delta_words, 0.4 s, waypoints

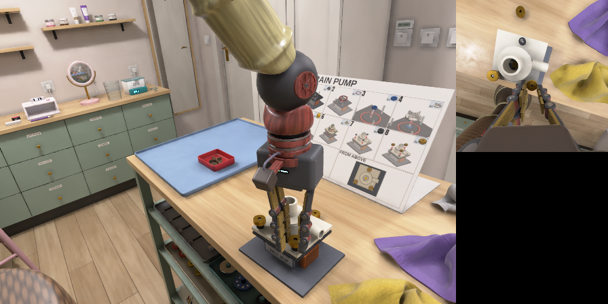R 76 367 406, 2 100 0, 84 -1 -54, 22. Camera 466, -4 42 91, 99 11 0

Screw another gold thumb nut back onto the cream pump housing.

R right 5 near 2 ccw 30 open 10
